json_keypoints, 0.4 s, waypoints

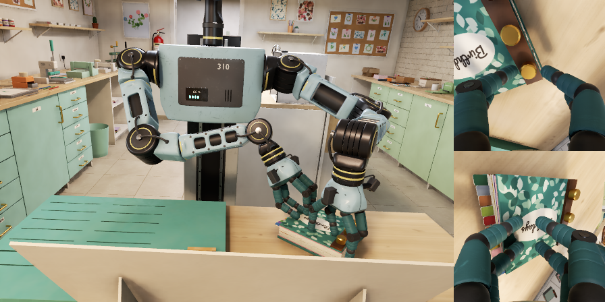R 390 248 59, 39 51 -76, 47 61 64, 14, tips 19 -15 131, 19 15 131, -19 15 131, -19 -15 131. L 506 289 59, 0 0 -100, 91 42 0, 27, tips 18 21 131, 19 -22 131, -19 -56 131, -19 56 131. Base. Camera 1062 39 441, -94 2 -33, 0 100 4
{"right": {"points": [342.9, 186.2, 150.7, 381.9, 237.4, 48.1, 397.7, 258.0, 69.9], "thumb": [18.6, -15.0, 131.1], "index": [18.6, 15.2, 130.6], "middle": [-18.6, 15.3, 130.9], "ring": [-18.6, -15.0, 131.0]}, "left": {"points": [505.9, 289.0, 179.3, 527.4, 298.4, 59.3, 485.1, 278.8, 59.3], "thumb": [18.3, 21.1, 131.1], "index": [18.6, -21.7, 131.0], "middle": [-18.6, -56.0, 130.7], "ring": [-18.6, 56.1, 131.0]}, "base": [0.0, 0.0, 0.000]}

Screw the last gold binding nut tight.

{"right": {"points": [345.0, 186.7, 140.0, 380.8, 232.7, 32.4, 403.1, 261.8, 62.8], "thumb": [18.6, -28.9, 134.1], "index": [18.6, 14.7, 130.6], "middle": [-18.6, 14.4, 130.8], "ring": [-18.6, -35.9, 134.4]}, "left": {"points": [516.1, 302.2, 178.8, 521.2, 324.8, 58.8, 511.6, 279.4, 58.8], "thumb": [18.3, 21.6, 131.1], "index": [18.6, -21.8, 130.7], "middle": [-18.6, -56.5, 130.6], "ring": [-18.6, 56.3, 130.9]}, "base": [0.1, 0.1, 0.000]}
